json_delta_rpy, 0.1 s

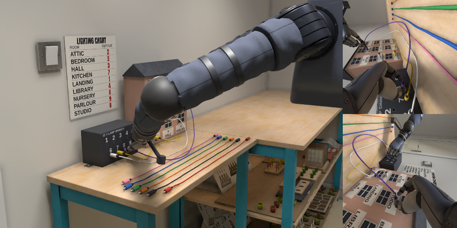R 645 -123 994, 82 3 -58, -3 100 0, 5, tips 15 32 124, 16 61 126, 6 45 63, -10 43 56, -22 41 51. L 639 156 821, 82 -1 -57, -5 100 -9, 8, tips 14 -30 124, 15 -64 126, 6 -43 72, -10 -40 64, -21 -39 59. Base. Camera -183 1057 1199, 57 -79 -21, -81 -58 -1

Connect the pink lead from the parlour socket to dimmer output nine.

{"right": {"position": {"x": -4.3, "y": -0.8, "z": 3.8}, "rotation": {"roll": 0.0, "pitch": 0.0, "yaw": -0.9}, "little": {"little_x": 0.5, "little_y": -1.9, "little_z": 4.9}}, "left": {"position": {"x": -5.6, "y": -0.3, "z": 5.2}, "rotation": {"roll": 0.0, "pitch": 0.0, "yaw": 0.6}, "grip": 0.07, "index": {"index_x": -0.3, "index_y": 1.1, "index_z": 0.5}, "middle": {"middle_x": 0.1, "middle_y": 0.1, "middle_z": 1.4}}}
